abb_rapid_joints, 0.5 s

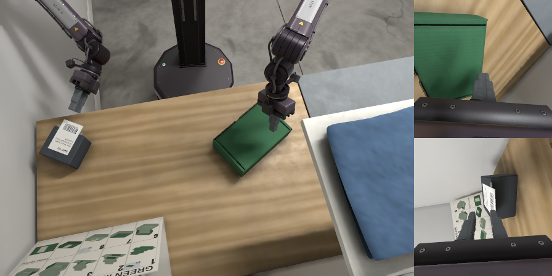R joints 85 72 -138 113 57 -57 -16, 551 -409 114, 89 -40 -22, -20 9 -97, 26. L joints 93 42 -91 77 -69 -17 67, 679 256 157, 48 5 -88, 72 56 42, 0. Torso joints 751. Base. Camera 1017 13 1054, -33 3 -94, 6 100 1
T_ROB_R: MoveAbsJ [85.0,72.2,-138.4,112.9,57.1,-56.7,-16.4], vmax, fine, tool0;
T_ROB_R: g_MoveTo 26.1;
T_ROB_L: MoveAbsJ [93.0,41.7,-91.0,77.1,-69.2,-16.8,67.1], vmax, fine, tool0;
T_ROB_L: g_MoveTo 0.0;
Set_torso [751.5];
Set_base [0.0,0.0,0.0];

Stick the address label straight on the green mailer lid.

T_ROB_R: MoveAbsJ [63.6,57.4,-128.1,89.6,78.9,-51.5,-22.3], vmax, fine, tool0;
T_ROB_L: MoveAbsJ [93.0,41.8,-91.0,77.5,-69.2,-16.9,67.3], vmax, fine, tool0;
Set_base [-0.1,0.1,0.0];
